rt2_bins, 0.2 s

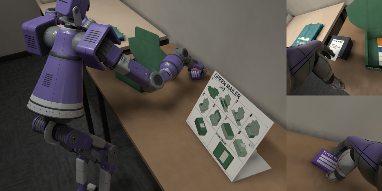R 616 -433 801, 20 12 -97, 63 -78 3, 53, tips 15 12 124, 21 81 126, 3 79 125, -13 77 122. L 391 100 937, -14 -4 -99, -94 -32 14, 84, tips 15 3 125, 21 -96 126, 4 -96 126, -12 -97 122. Base. Camera -931 -1088 1818, 68 46 -57, 52 -85 -7

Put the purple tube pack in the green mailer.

0 125 127 136 128 128 128 154 128 128 128 128 128 128 128 128 128 128 128 128 128 128 128 128 128 128 33 128 128 128 128 128 128 128 128 128 128 128 128 128 128 128
